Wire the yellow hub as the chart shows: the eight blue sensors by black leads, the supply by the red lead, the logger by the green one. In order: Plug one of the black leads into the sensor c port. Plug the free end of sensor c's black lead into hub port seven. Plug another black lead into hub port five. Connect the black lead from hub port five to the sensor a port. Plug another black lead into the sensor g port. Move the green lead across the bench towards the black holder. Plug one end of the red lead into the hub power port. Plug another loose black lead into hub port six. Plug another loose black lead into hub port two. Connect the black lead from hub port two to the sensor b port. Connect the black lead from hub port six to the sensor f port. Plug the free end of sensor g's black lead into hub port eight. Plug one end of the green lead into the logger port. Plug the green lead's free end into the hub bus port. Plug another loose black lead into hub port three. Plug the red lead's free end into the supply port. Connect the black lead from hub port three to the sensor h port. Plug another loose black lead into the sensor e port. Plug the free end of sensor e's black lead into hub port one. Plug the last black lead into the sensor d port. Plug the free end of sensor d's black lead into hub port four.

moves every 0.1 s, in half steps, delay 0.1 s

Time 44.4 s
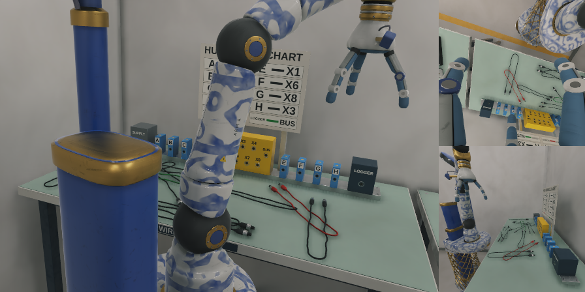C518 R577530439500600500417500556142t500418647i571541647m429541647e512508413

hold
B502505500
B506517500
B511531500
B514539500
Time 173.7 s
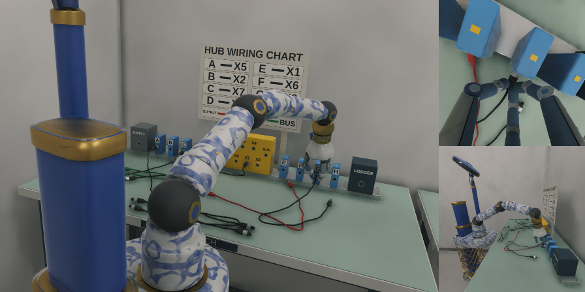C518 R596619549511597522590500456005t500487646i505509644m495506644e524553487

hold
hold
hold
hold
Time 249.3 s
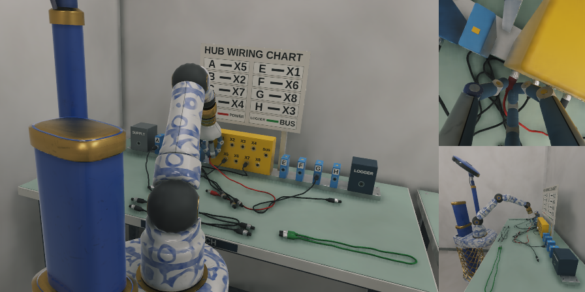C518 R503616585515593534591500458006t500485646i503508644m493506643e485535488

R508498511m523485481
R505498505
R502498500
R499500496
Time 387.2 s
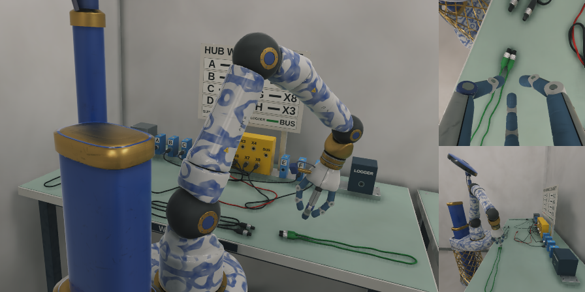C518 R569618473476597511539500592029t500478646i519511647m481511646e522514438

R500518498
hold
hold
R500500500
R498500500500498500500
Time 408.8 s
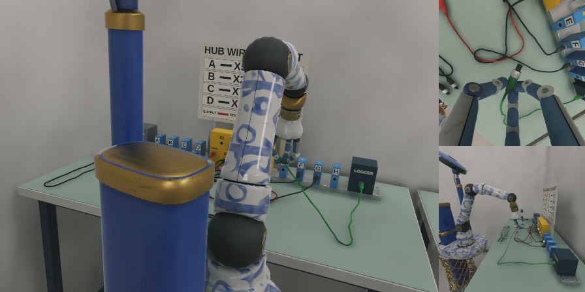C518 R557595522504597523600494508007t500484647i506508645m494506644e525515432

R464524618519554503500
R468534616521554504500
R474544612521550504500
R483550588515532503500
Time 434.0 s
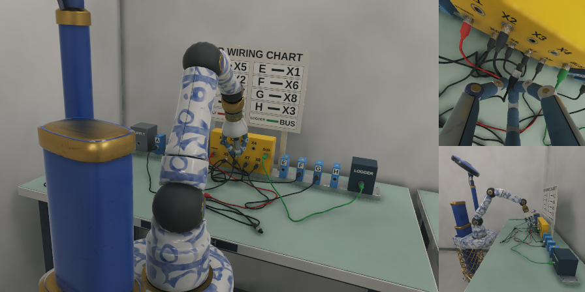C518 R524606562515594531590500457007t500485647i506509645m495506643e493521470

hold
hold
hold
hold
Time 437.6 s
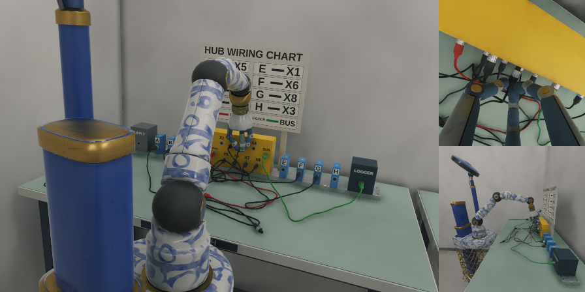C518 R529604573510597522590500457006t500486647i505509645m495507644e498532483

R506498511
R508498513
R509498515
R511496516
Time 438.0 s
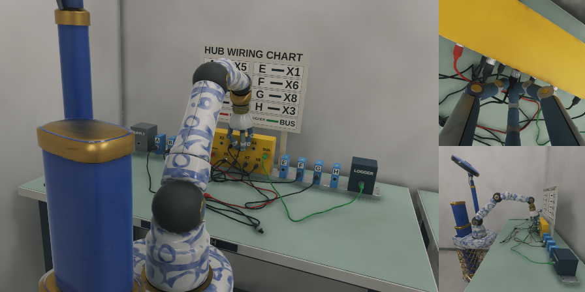C518 R529604574510597521590500457006t500487647i505509645m494507644e499533484

R511498516
R508498513
hold
R508498511
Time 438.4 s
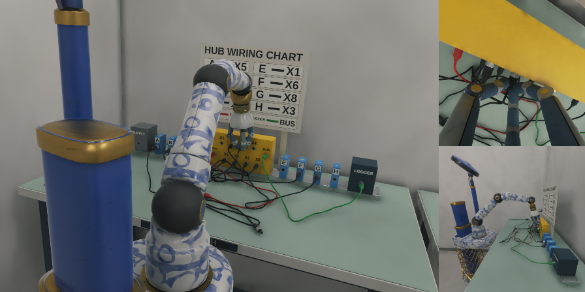C518 R529604575510597521590500457006t500486647i504509644m494507644e499535485

R505500505
R502500500
R499500496
R499500494
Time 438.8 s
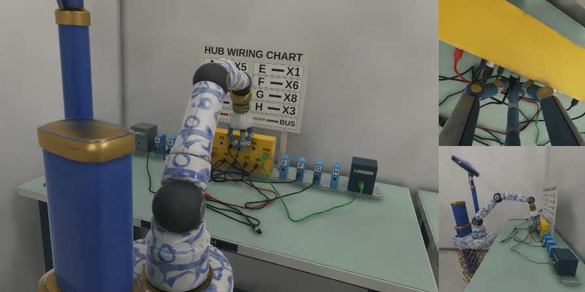C518 R529604575510597522590500457006t500487647i504509645m494507644e499534484

hold
R501500496
hold
hold
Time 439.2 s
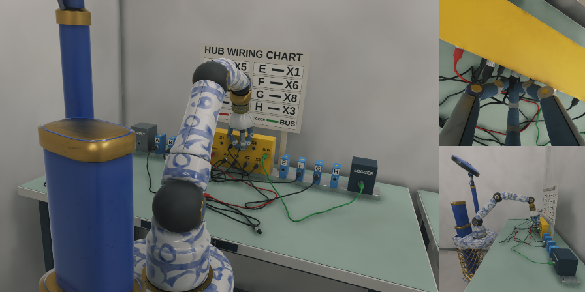C518 R529604574511597523590500457006t500487647i505509645m495507644e499533484

hold
hold
hold
hold
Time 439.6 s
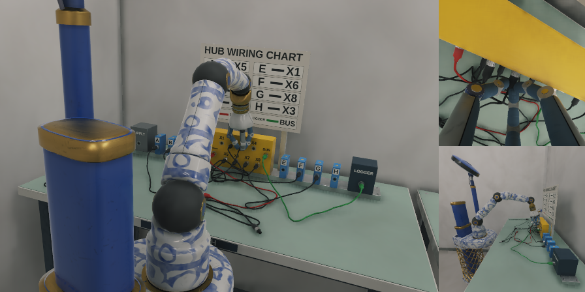C518 R529604574511597523590500457006t500487647i505509645m495507644e498533483

hold
hold
hold
hold
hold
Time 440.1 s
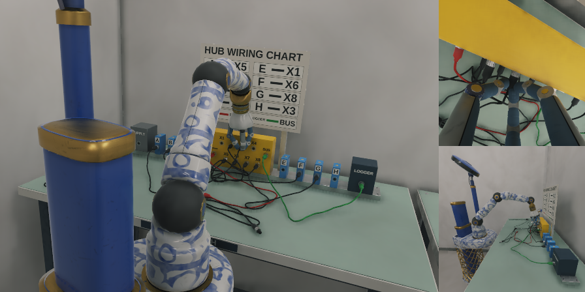C518 R529604574511597523590500457006t500487647i505509645m495507644e498533483

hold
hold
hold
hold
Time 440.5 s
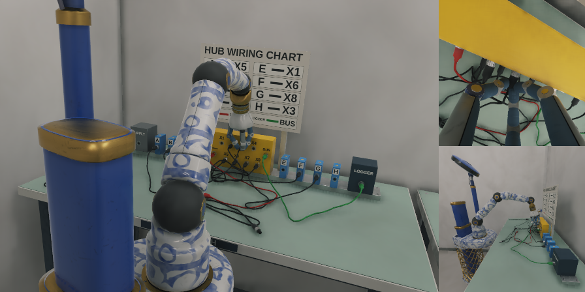C518 R529604574511597523590500457006t500487647i505509645m495507644e498533483

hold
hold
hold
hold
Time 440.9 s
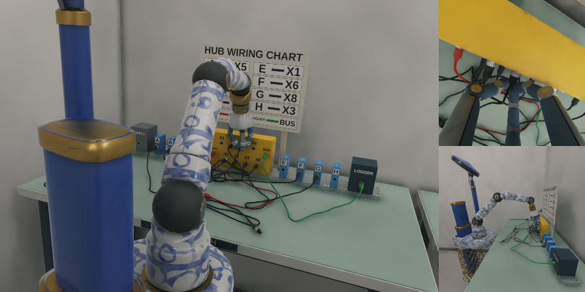C518 R529604574511597523590500457006t500487647i505509645m495507644e498533483

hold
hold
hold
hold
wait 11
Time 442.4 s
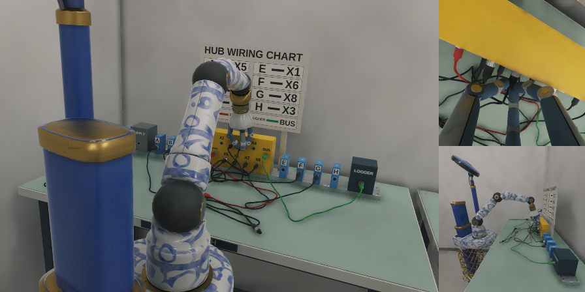C518 R529604574511597523590500457006t500487647i505509645m495507644e498533483

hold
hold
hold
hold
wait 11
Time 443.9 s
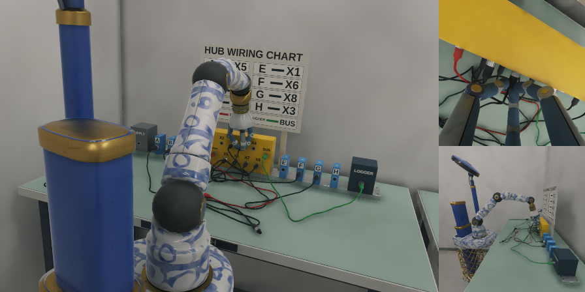C518 R529604574511597523590500457006t500487647i505509645m495507644e498533483

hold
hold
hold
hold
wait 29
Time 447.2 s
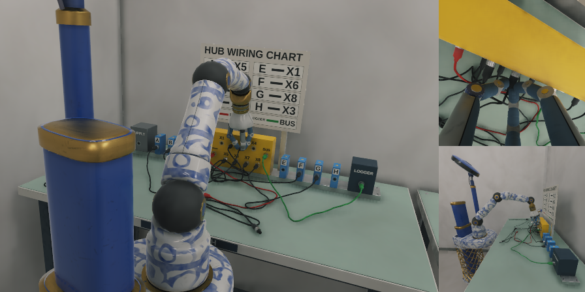C518 R529604574511597523590500457006t500487647i505509645m495507644e498533483

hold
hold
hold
R500500498i476482478
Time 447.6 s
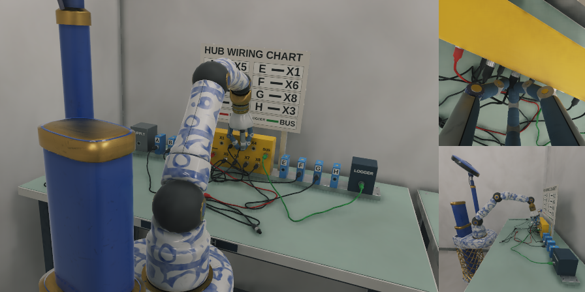C518 R529604574511597523590500457006t500487647i505509645m495507644e498533483

R502500500498500500500t500520488i483486485m516487486
R502498498t500505496i498495496m501496497
Rt500493499i511502501m488503502
R499492494t500491500i513504502m486504503
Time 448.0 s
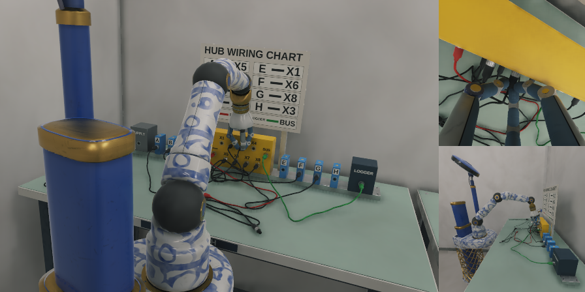C518 R529604574510597522590500457007t500485646i506509644m494507643e499533484

R496486491t500492501i511503503m487505504
R494476489t500496501i508501502
R493466485m498501501
R489452472t500501500i502499500
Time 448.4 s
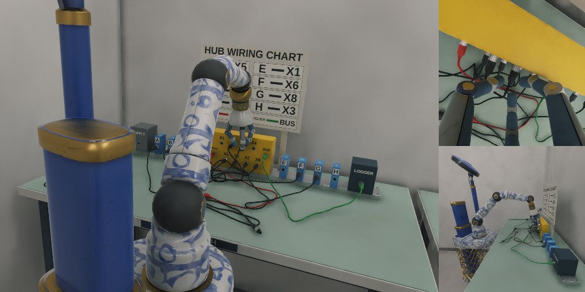C518 R528600572511597522590500457028t500477647i518511647m481511647e498531482

R484444458
R478458445
R474478438
R478496443
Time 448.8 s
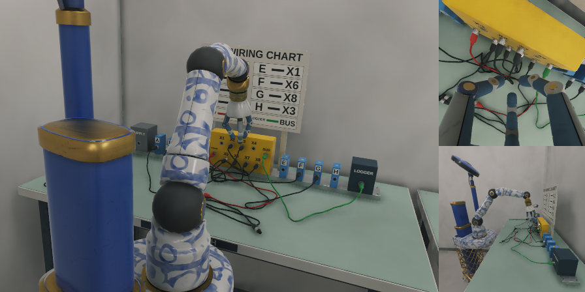C518 R524591561510597523590500457028t500478647i519511647m481511647e494521470

R484508458
R492510479498500498500
hold
hold
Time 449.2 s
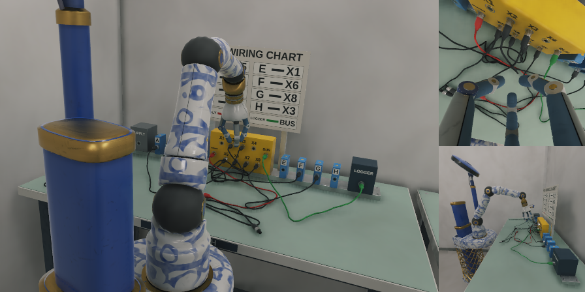C518 R522592556511597522590500457028t500478647i519511647m481511647e493518465

hold
hold
hold
hold
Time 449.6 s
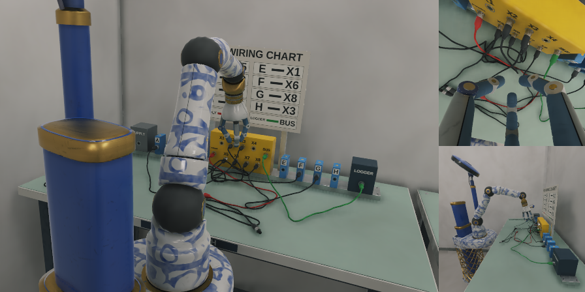C518 R522592556511597522590499457028t500478647i519511647m481511647e493518465

hold
B499503500
B498510500
B496518500
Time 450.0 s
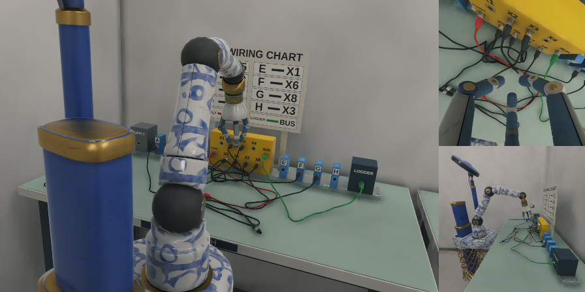C518 R521592556511597522590500457028t500478647i519511647m481511647e492518466

B494525500
B493531499
B492537499
B491542499
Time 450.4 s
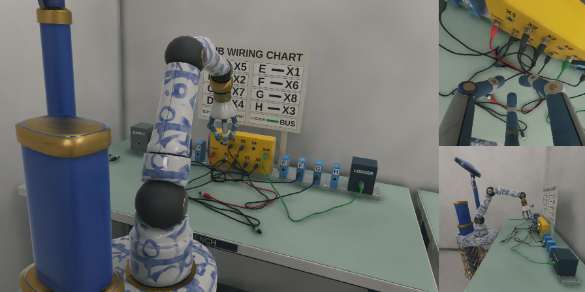C518 R511592560511597522590500457028t500478647i519511647m481511647e483518469

B490543500
B490544500
B490544500
B490542499
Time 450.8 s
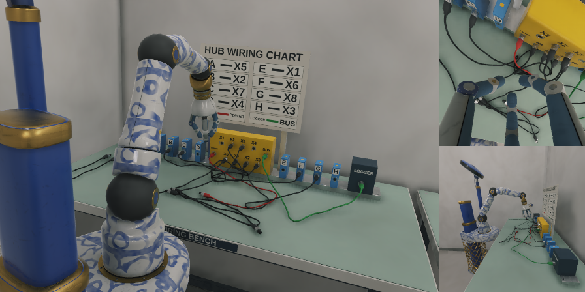C518 R493592566511597522590500457028t500478647i519511647m481511647e466518475

B491538499
B493532500
B494526500
B496518500
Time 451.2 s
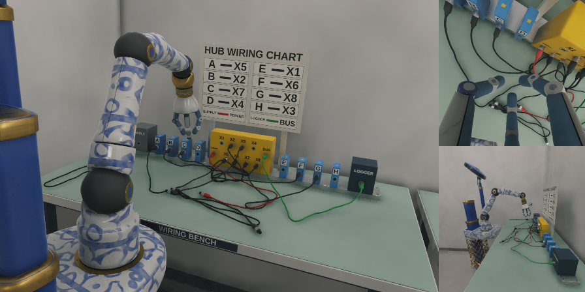C518 R478592572511597522590499456028t500478647i519511647m481511647e448518482

B498510500
hold
hold
hold
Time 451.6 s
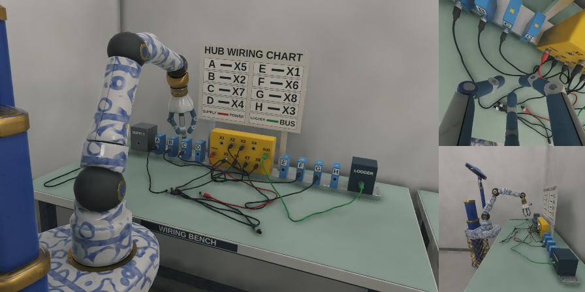C518 R475592573511597522590499456028t500478647i519511647m481511647e446518483

hold
R508502488498492500500
R517506472498482500500
R530506454498470500500
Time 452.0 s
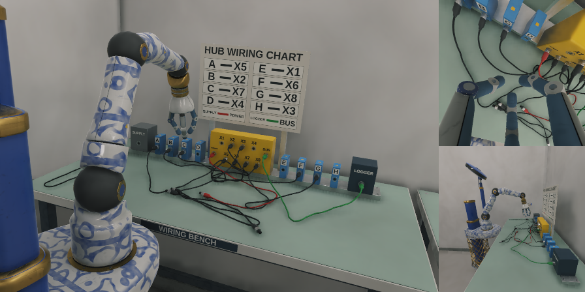C518 R477593571510597522592499462028t500478647i519511647m481511647e447517481

R542506438496460501500
R552504419494446501500
R562504405494436501500
R567502398496432503500
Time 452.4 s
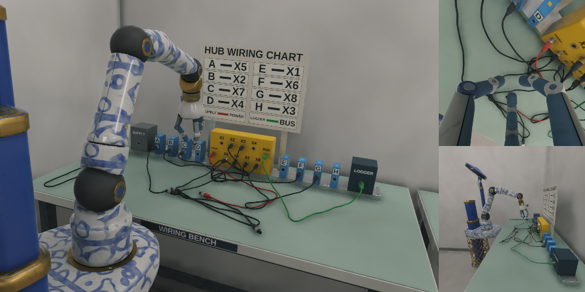C518 R485594557503598521600499492028t500478647i519511647m481511647e450514474

R569504398496432503500
R567518398499432504500
R562536403501430504500
R552564419503430504500
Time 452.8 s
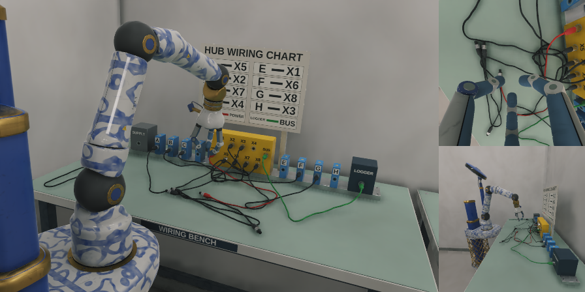C518 R500598534489598519589501546028t500478647i519511647m481511647e457512464

R542584440505434503500
R526586463505450503500
R513574479504466501500
R504554491502482500500
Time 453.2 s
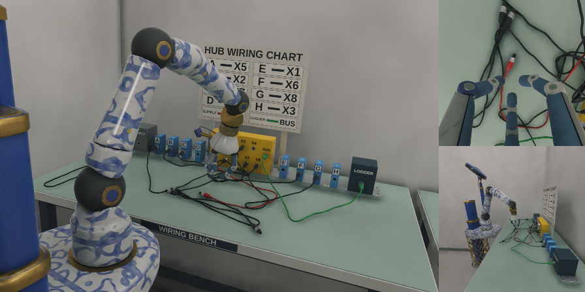C518 R506615524480597517566500575028t500478647i519511647m481511647e466515467

R502536498
R500518500500500500500
hold
hold
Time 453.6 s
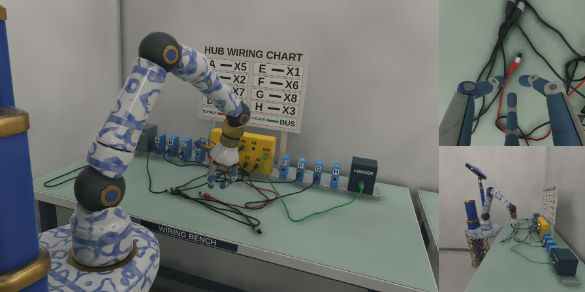C518 R506620524480597517563500577028t500478647i519511647m481511647e468517468

R496504509
R491514518
R487528527
R485536529
R489534520
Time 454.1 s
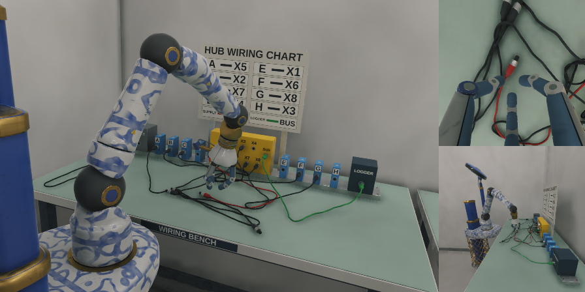C518 R505623527480597516564500577028t500478647i519511647m481511647e469518471

R496528509
R498520502
R498514498
R495510497
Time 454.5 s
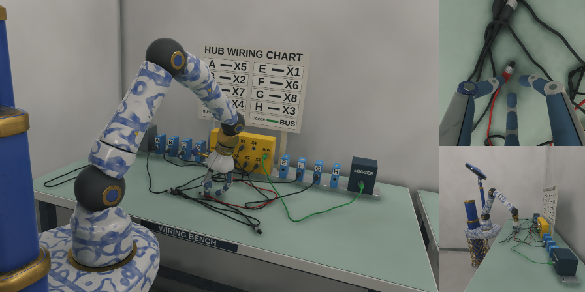C518 R504629530480597516564500577028t500478647i519511647m481511647e471520474

R495510495
R495510493
R494510491
hold
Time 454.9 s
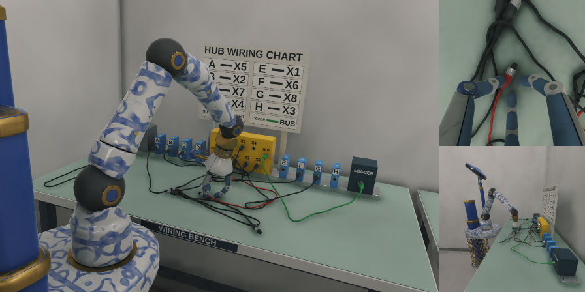C518 R503631529480597516564500577028t500478646i519511647m481511647e471520474

Rm499500500
R498504500
hold
Rm497500501
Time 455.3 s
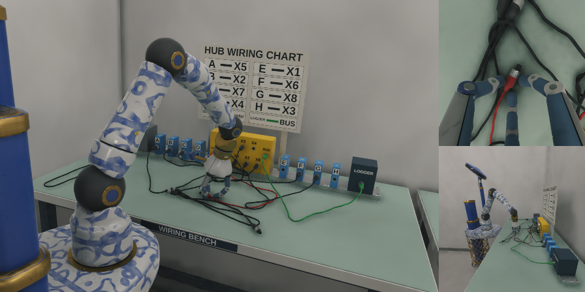C518 R502632528480597517564500577027t500478647i519511647m483511646e471520474

hold
hold
Rm496501501
hold
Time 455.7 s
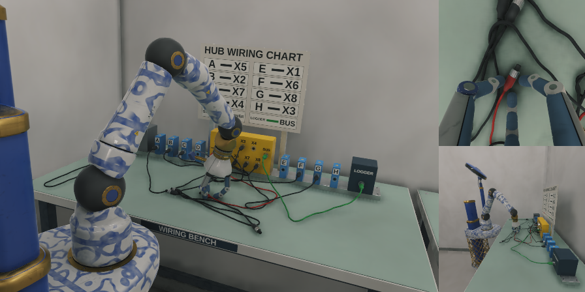C518 R502632529481597517564500577027t500478647i519511647m482511646e471520474

Rm496501502
hold
R500504500498500502500t500505500i495498500m501498501
R500506500494500503500m502498501
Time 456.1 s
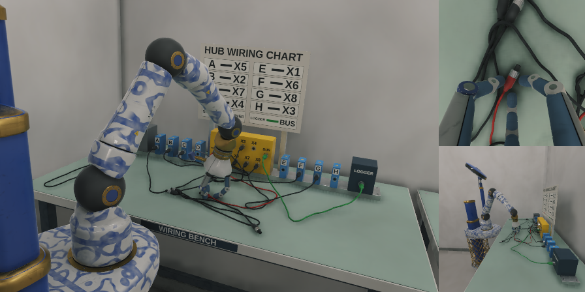C518 R502632529480597517564500577027t500478647i519511647m482511646e471520474

R500508500491500504500t500505500m503498501
R498510500489500506500t500505500i495497500m502498501
R498510500489500506500t500501500i498499500m502499502
R498510500491500506500t500503499i497498499m499500501
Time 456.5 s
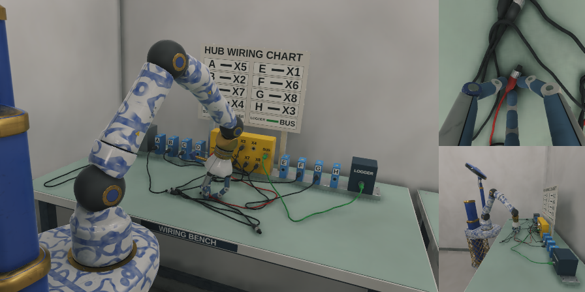C518 R502632528478597511564505577017t500483647i515509647m488508645e472521476

R498510500t500509495i490493494m505496497
Rt500515492i483489489m511492493
Rt500518491i480488487m515490490
hold
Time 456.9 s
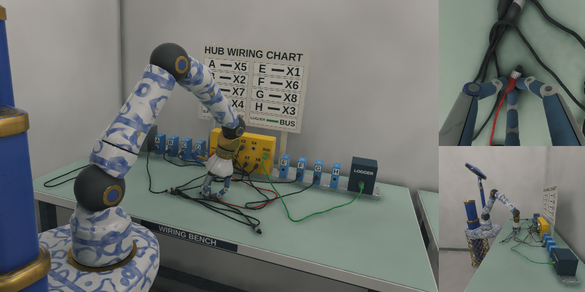C518 R502633528476597508563509577012t500484646i512509645m491507644e473523478

R498506500
Ri488488491
R498504500
R498498500
R498488500
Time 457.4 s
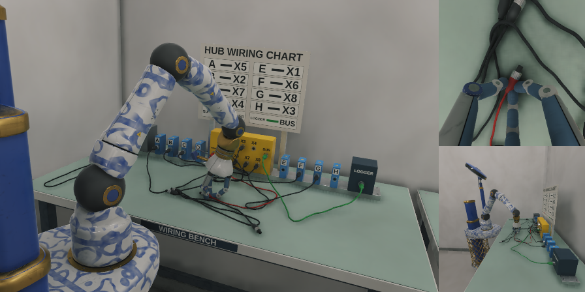C518 R502633528476597508563510577008t500485646i506509643m492507643e473523478

R500474500t500515493i490489493m510492494
R502460500t500512494i494491495m507494496
R500452500
R500450500i493491495m507493495
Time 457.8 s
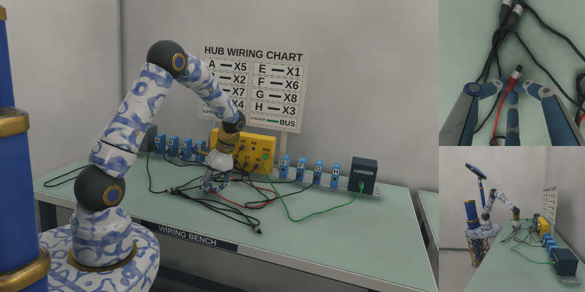C518 R502627528476597508563510577009t500485647i506509644m492507644e471521476

R500456500
R500468500
hold
R500496500
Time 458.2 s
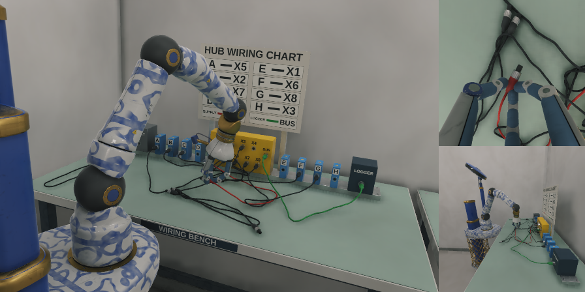C518 R502619528476597508563510577009t500485647i506509644m492507644e468518473

hold
hold
R497490505
R492480512500502500500
R485466521500504498500
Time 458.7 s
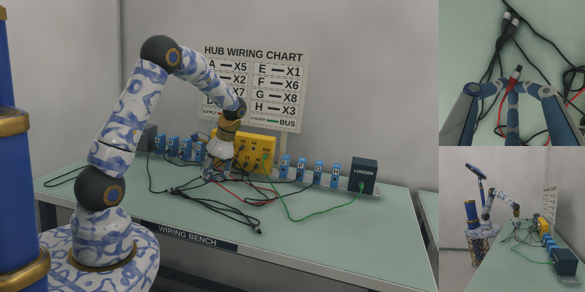C518 R501617530476597508564510576009t500485647i506509644m492507644e467518473

R479456528500506498500
R469448540502506498500
R458444550502506500500
R450450558502508500500
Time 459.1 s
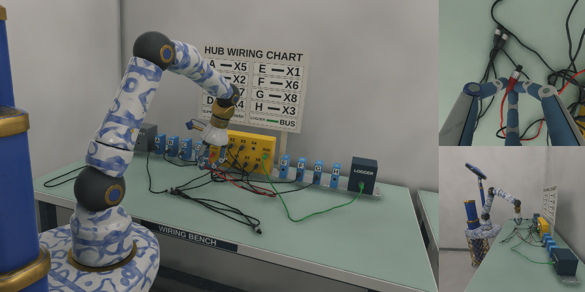C518 R496608536478597509567508574009t500485647i506509644m492507644e464517472

R444460561502508500500
R441474566504508497500
R437484566504508499500
R433492565504508499500
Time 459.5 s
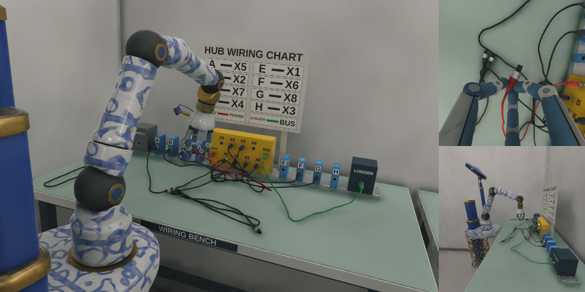C518 R484601549480597512571506570009t500485647i506509644m492507644e459516474

R430498561504508499500
R426502560504508499500
R425504556504508499500t500513494i492490494m509493495
R424504554504508497500i493491495m508493495
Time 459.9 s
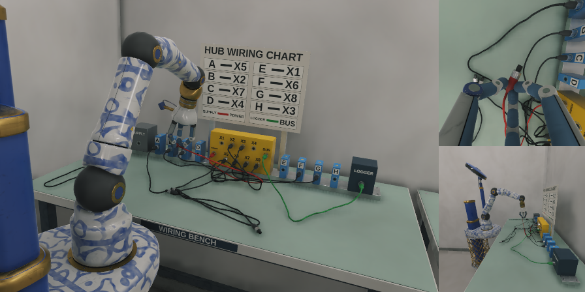C518 R469601563481597515575505566009t500485647i506509644m492507644e455518480

R424506550504508497500
R421508549504508499500i492490494m509492494
R419508549504508499500i493491494m508493495
R421508549504508499500
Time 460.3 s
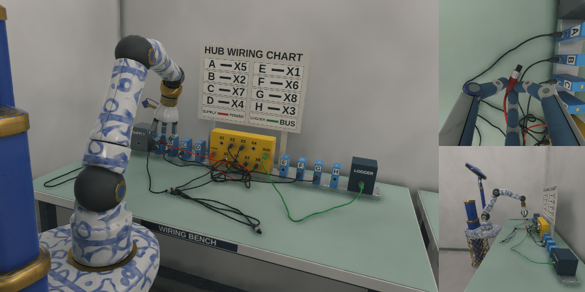C518 R453602573483597518579502562008t500485647i506509644m492507644e450520485

R419508549504508499500
R428508541504506499500
R437508534502506500500i492490494m509492494
R450506527502506502500m508492495
